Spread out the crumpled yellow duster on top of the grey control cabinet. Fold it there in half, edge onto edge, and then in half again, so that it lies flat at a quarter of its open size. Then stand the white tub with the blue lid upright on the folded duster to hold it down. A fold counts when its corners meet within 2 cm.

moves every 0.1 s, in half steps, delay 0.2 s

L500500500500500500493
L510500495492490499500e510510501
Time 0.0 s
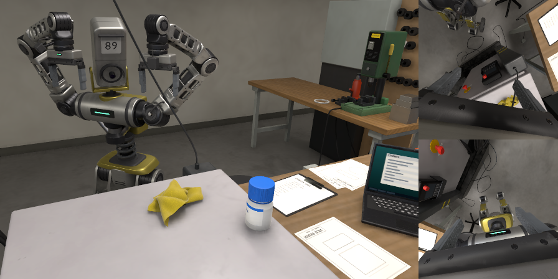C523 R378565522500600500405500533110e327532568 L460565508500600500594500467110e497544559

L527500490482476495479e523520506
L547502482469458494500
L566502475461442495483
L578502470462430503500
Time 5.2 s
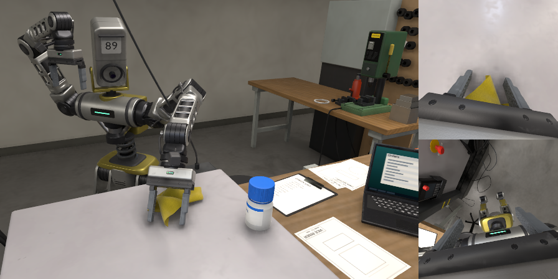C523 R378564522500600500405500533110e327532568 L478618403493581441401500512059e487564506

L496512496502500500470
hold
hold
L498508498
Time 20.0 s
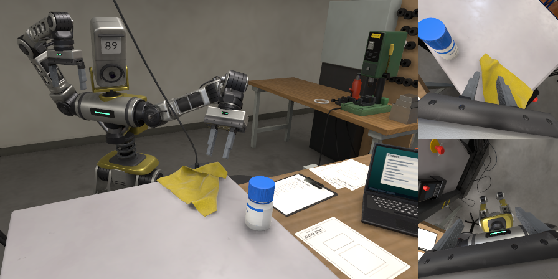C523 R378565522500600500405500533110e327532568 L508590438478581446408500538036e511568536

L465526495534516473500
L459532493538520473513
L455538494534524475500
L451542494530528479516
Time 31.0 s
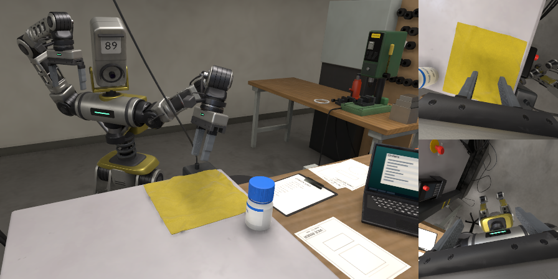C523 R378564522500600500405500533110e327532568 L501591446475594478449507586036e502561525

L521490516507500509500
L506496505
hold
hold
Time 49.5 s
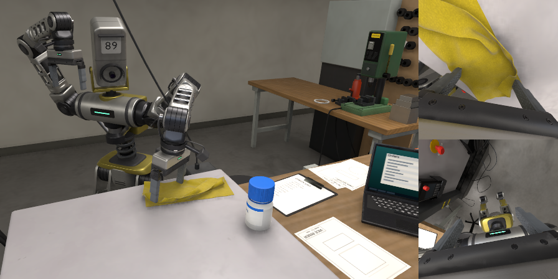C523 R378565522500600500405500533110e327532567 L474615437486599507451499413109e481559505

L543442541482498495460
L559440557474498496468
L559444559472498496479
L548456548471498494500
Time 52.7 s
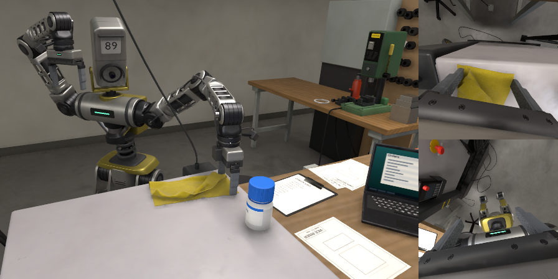C523 R378565522500600500405500533110e327532567 L517619453500600501527501404100e498559522

L498464504500500500490
L496442494496500498481
L491428487492500497463
L486416481490500495500
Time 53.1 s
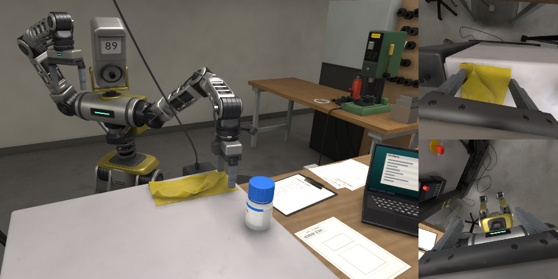C523 R378565522500600500405500533110e327532567 L516612454500600500528500404081e497556524

L486412479486500495486
L488426481486500495500
L493448487488500497500
L495474492492500501500
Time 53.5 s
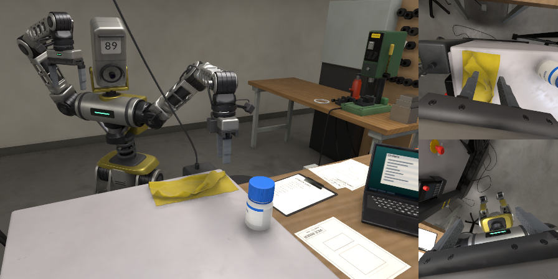C523 R378565522500600500405500533110e327532567 L513594450504599490528489404040e492551524

hold
L500500500
hold
L498504500502500500503
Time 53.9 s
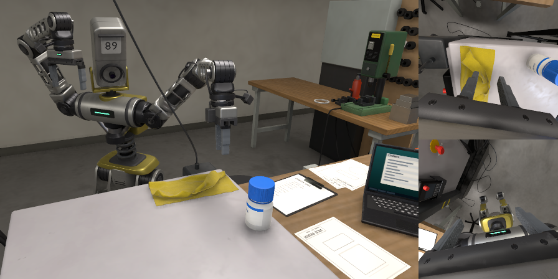C523 R378565522500600500405500533110e327532567 L513591449504599486528486405040e492550525

L490518499506498500500
L482536495510494501508
L469558492512490505500
L459574491515488507505
L461578493512488505500
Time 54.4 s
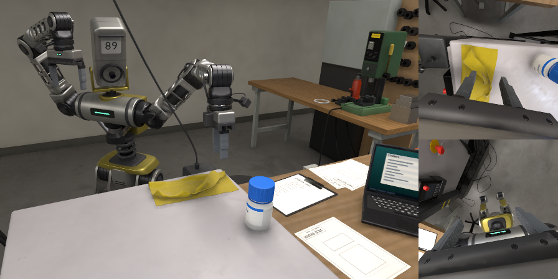C523 R378565522500600500405500533110e327532567 L510596448503600492531491405049e491551522

L469572494510488505500
L482560497
L492548499502498502500e512514495
L500534500e512512499
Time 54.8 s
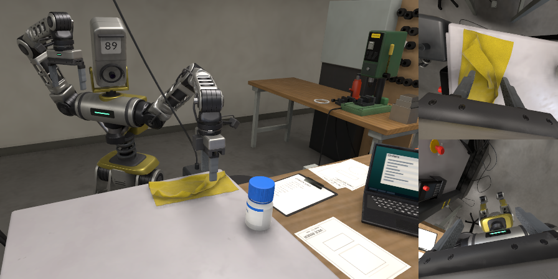C523 R378565522500600500405500533110e327532567 L502612447500600501539501408054e490554518

L500524502500500500521
L497512510
L493502517
L495488512500500500497
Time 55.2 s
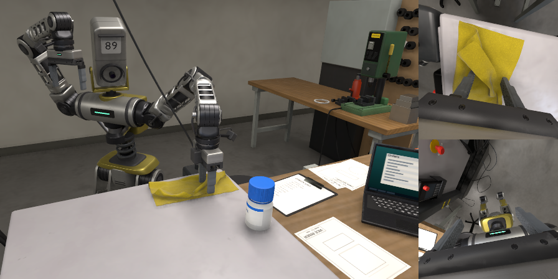C523 R378565522500600500405500533110e327532567 L501618448499600501539501408076e492555518

L500470506500500500490
L510450505498492500490
L519438507496484500468
L527428510494476498500
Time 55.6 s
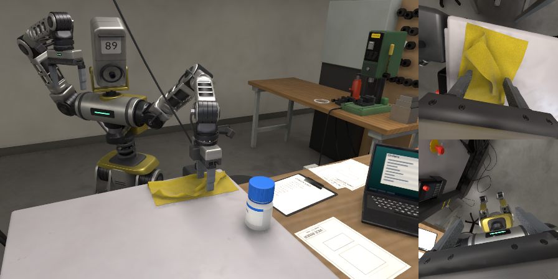C523 R378565522500600500405500533110e327532567 L501614450499600501540501408063e492553521

L533426511494472498488
L529438510494476498500e503492516
L521456506494484496500e511500515
L510478503496492496500
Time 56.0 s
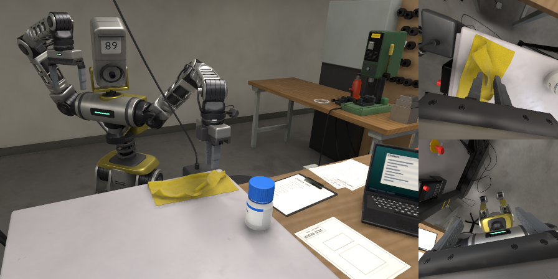C523 R378565522500600500405500533110e327532567 L507599452500600496556496417022e492550525

hold
L500500500
L500502500500500500500
L500504502500498500500
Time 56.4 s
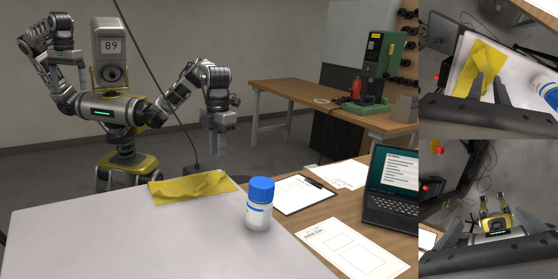C523 R378565522500600500405500533110e327532567 L509595452502600493560493420022e493550526

L493522511502490500500
L484542521504480500500e514500523
L478564530504470498500e519500533
L475576534502464498500e515496533
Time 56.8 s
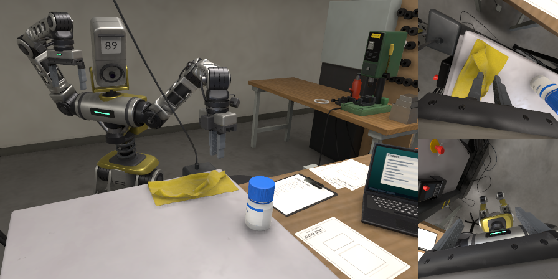C523 R378565522500600500405500533110e327532567 L508598454503600494564494423022e494549529

L482572526500476500500e510498521
L491560513e511506507
L498546502
L500530498502500502521
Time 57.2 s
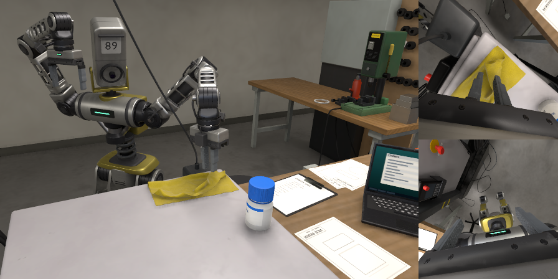C523 R378565522500600500405500533110e327532567 L504613460505600496577494437022e497549533

L508514495
L513506489502500504539
L517506487504500504500
L519506486502500504519
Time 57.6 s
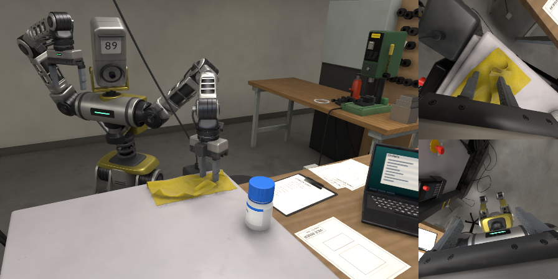C523 R378565522500600500405500533110e327532567 L505618459504600497578495437058e498552531

L521506484
L519506486502500500500
L511504491
hold
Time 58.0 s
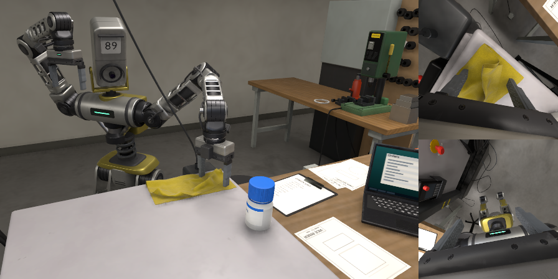C523 R378565522500600500405500533110e327532567 L508618456501600499578499437082e498555527

L502504498
hold
L502500498
L502482498
L502460500498506500490
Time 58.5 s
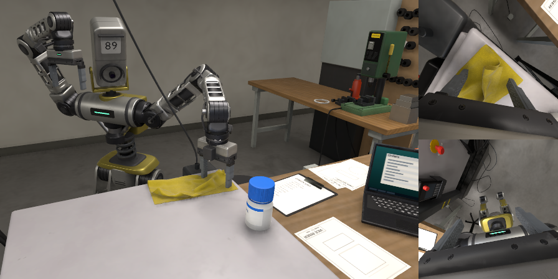C523 R378565522500600500405500533110e327532567 L509618455501600500578499437082e498555526

L505456510498524500481
L509466517500544500460
L512484521502558500475
L514496521502564500483
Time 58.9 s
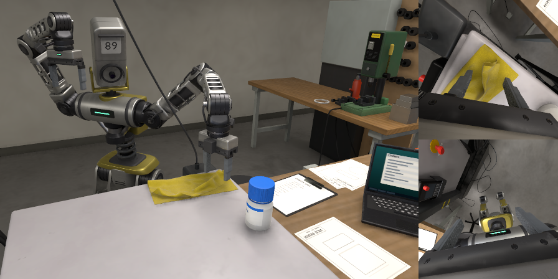C523 R378565522500600500405500533110e327532567 L510611457501600499570499428049e498554529

L512508519500558500500
L509518517500544500500
L505530510500524500500
L502536504498508498500
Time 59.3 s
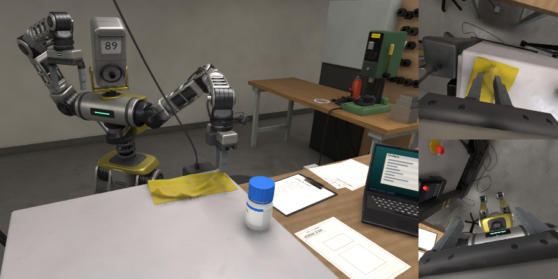C523 R378565522500600500405500533110e327532567 L513611461500600499533499406023e503556533

L500534500
L500524500
L500514500
L500506500500498500511
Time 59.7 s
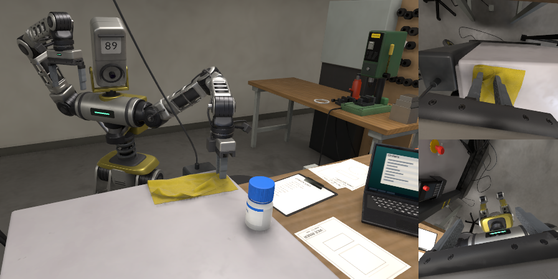C523 R378565522500600500405500533110e327532567 L513618462501600498526498404023e505558535

L502506496502492502500
L505506490502486502513
L507506487502486502500
L507506487502488500511
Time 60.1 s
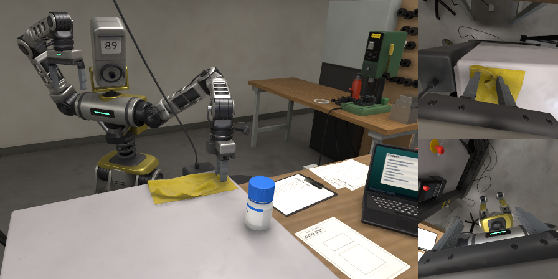C523 R378565522500600500405500533110e327532567 L513618461501600498530498405045e504558533

L509506487500492500500
L507506487500492500512
L507506487500492500500
L507506487
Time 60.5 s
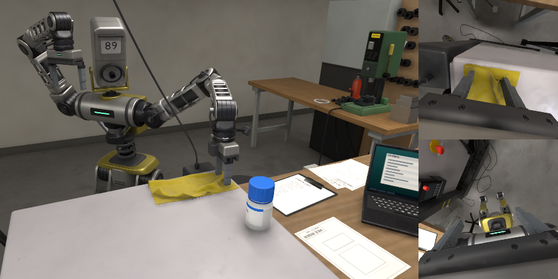C523 R378565522500600500405500533110e327532567 L515618459500600499537499407068e503559530

L505506490
L504506496500498500500
hold
hold
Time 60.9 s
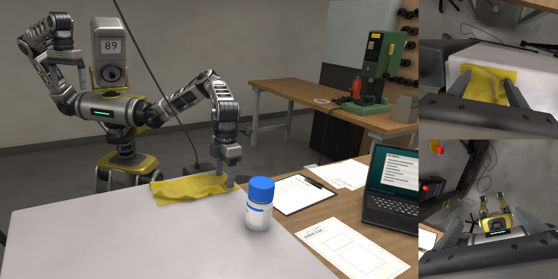C523 R378565522500600500405500533110e327532567 L516618457500600500540500408069e503559528

hold
L498506504500500500512
L497506508500500502525
L495506512
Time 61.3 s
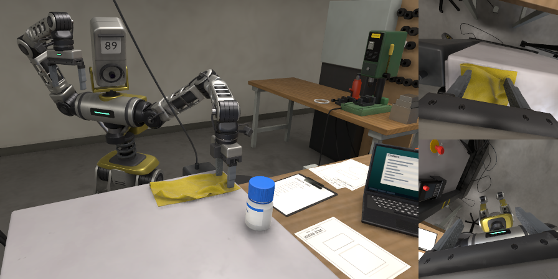C523 R378565522500600500405500533110e327532567 L515618457500600500540500408081e503559528

L495506514
hold
hold
hold
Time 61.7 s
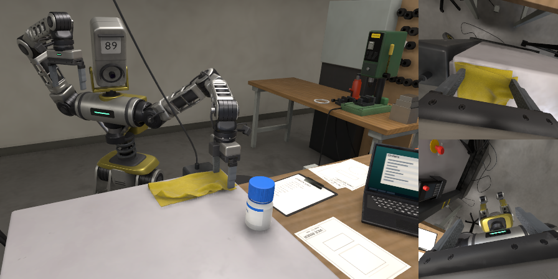C523 R378565522500600500405500533110e327532567 L514618459500600500540500408094e504559531

L502502502506500502500
L504500504510500503500
L504498506510500505500
L505498508510500505500
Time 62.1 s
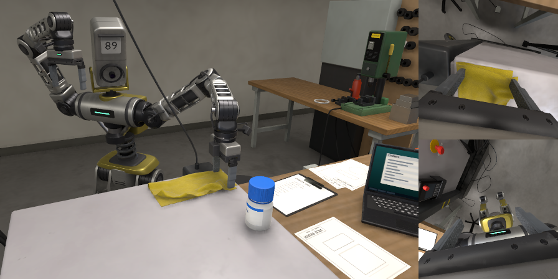C523 R378565522500600500405500533110e327532567 L515618460499600503540503408094e503559529

L507498509510498505500
L507494507510498503497
L500480502502500500500
L490466495494502498485
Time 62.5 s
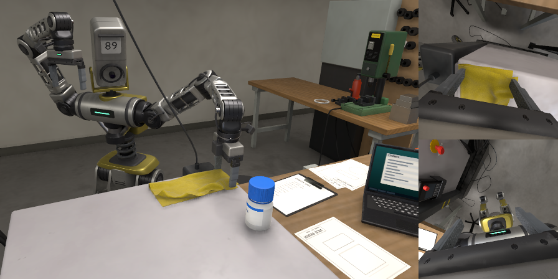C523 R378565522500600500405500533110e327532567 L516617461496599510540511409091e502560526

L467466487490510501500
L442476477491518507479
L423488466491524513500
L413494461491530515479
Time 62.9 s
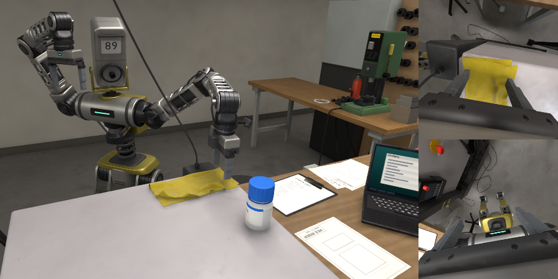C523 R378564522500600500405500533110e327532567 L509611459495600504533506406055e500557527

L408498459491532517500
L407498461491530517480
L409498461489530519500
L415496463487528519493
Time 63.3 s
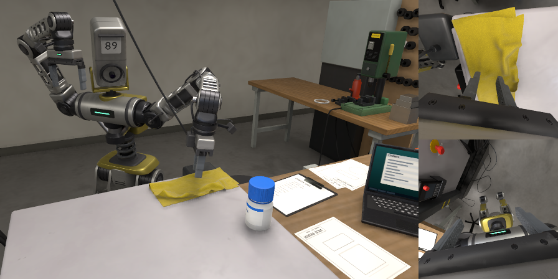C523 R378565522500600500405500533110e327532567 L490610450484599501511503401014e497557522

L433496469487522517500
L452498478489516513500
L475500490495508508500
L492500497
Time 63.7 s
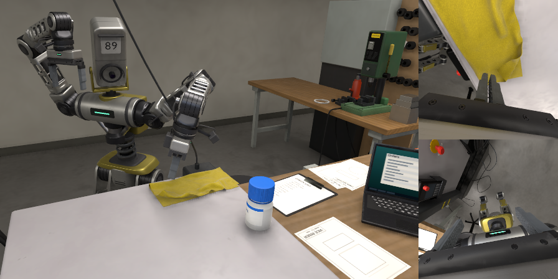C523 R378565522500600500405500533110e327532567 L474609443471596496493494400004e494558518

hold
hold
L500514504
L503528508
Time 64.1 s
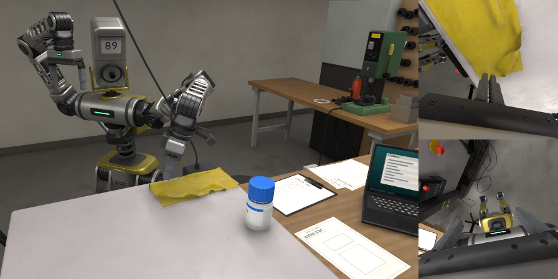C523 R378565522500600500405500533110e327532567 L474609443470595496493494400004e494558517

L503534508
L502532506e516516505
L500526504
L500520502
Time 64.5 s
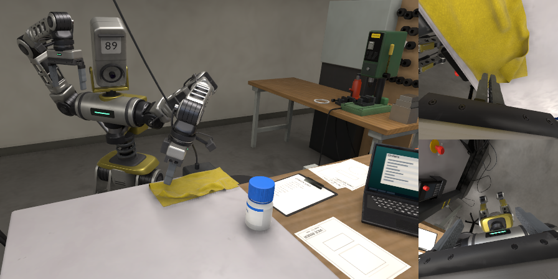C523 R378565522500600500405500533110e327532567 L474616445471595496493494400004e497561519

hold
L500504498500500500517
L501504490502500500500
L501504484506500500520
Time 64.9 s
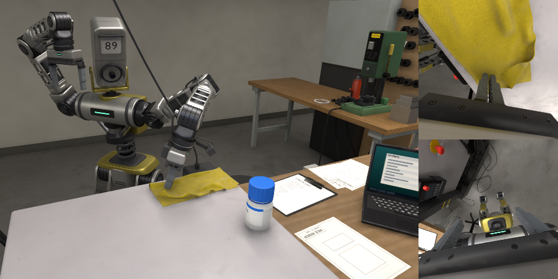C523 R378564522500600500405500533110e327532567 L474618445470595496493493400019e498562519

L498504480506500500500
L498504480506500500517
L498504480
L498504478502500500517
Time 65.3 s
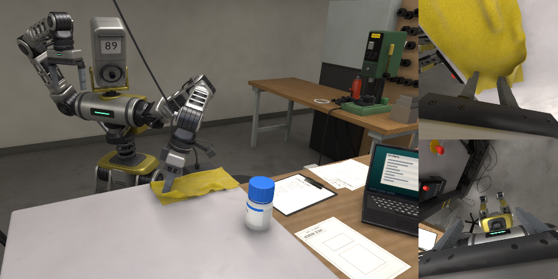C523 R378565522500600500405500533110e327532567 L474618441471596500493498400056e493562513

L498504478
L498504478500500500517
L500504478
L498504478500500500517
